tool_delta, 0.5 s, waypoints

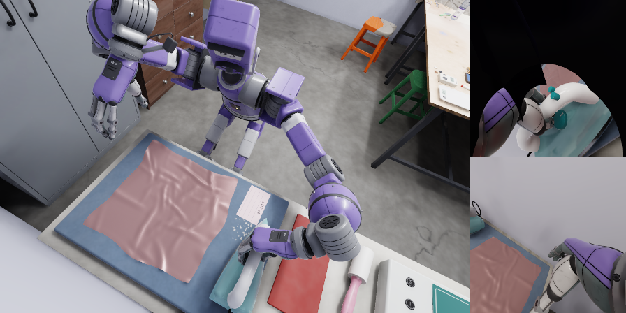R -199 435 393, 0 100 0, -44 0 -90, 96, tips 15 -12 123, 21 106 124, 4 106 125, -13 107 122. L 134 623 129, -20 93 -32, 91 5 -42, 0, tips 17 -42 122, 25 -56 124, 5 -58 124, -12 -68 121. Camera 1563, 11 81 57, 99 -13 0

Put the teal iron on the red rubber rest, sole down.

R499499499500500500500 L492510456500499500500t503470484i495518492m500507496r500508498
